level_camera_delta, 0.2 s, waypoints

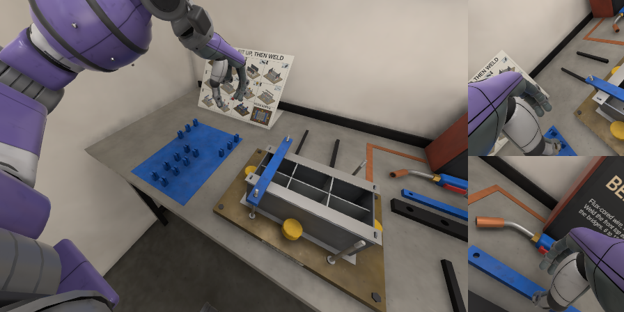R 628 377 199, 0 100 0, 53 0 85, 34, tips 15 22 124, 23 71 125, 6 72 125, -10 40 66. L -11 183 380, 0 100 0, -75 0 -66, 43, tips 15 -17 124, 23 -76 125, 7 -76 125, -10 -40 66. Base. Camera 435, 0 71 70, 100 0 0

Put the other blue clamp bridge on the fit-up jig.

R500506500500499500499t500500500i500500500m500500500r500500500 L501499500500500500499t500500500i500501499m500500500r500500500 B500500500
